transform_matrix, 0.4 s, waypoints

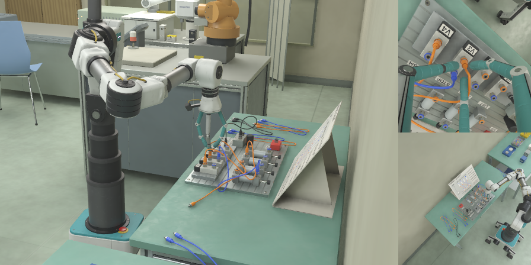R 480 -161 105, 2 11 -99, -3 99 11, 22, tips 0 -17 200, 15 8 200, -16 8 199. Base. Camera 731 -1800 787, -17 92 -36, 98 19 3
matrix: -0.999 -0.026 0.021 0.480 -0.024 0.993 0.112 -0.161 -0.023 0.111 -0.994 0.105; gripper: 0.022; thumb: 0.000 -0.017 0.200; index: 0.015 0.008 0.200; middle: -0.016 0.008 0.199
base: 0.000 0.000 0.000

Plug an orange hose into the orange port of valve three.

matrix: -0.999 0.041 -0.006 0.476 0.040 0.998 0.048 -0.217 0.008 0.048 -0.999 0.165; gripper: 0.021; middle: -0.016 0.009 0.200
